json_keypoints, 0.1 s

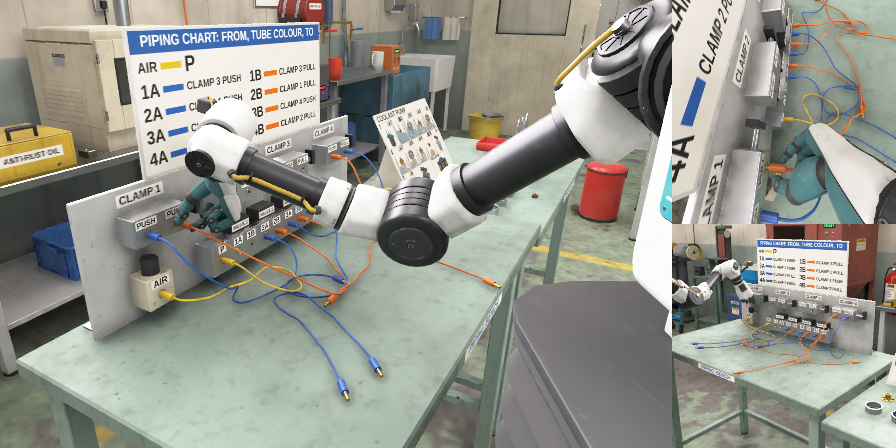R 588 -510 180, 75 0 -66, -52 -62 -59, 9, tips 14 30 124, 15 64 126, 7 45 65, -10 43 58, -22 41 52. Base. Camera 329 335 528, 0 -92 -38, -100 0 1
{"arm": {"points": [498.3, -510.3, 259.0, 596.0, -501.0, 188.4, 580.9, -518.9, 171.2], "thumb": [14.4, 30.1, 124.0], "index": [15.3, 63.6, 125.5], "middle": [6.5, 44.8, 64.7], "ring": [-10.3, 42.9, 58.4], "little": [-21.8, 40.8, 52.0]}, "base": [0.0, 0.0, 0.000]}

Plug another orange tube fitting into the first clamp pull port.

{"arm": {"points": [499.2, -510.7, 259.5, 596.2, -501.0, 188.1, 580.9, -519.5, 170.9], "thumb": [15.4, 29.1, 124.0], "index": [15.3, 63.9, 125.5], "middle": [6.5, 43.8, 71.7], "ring": [-10.3, 40.9, 63.4], "little": [-20.8, 38.8, 58.0]}, "base": [-0.1, 0.0, 0.000]}
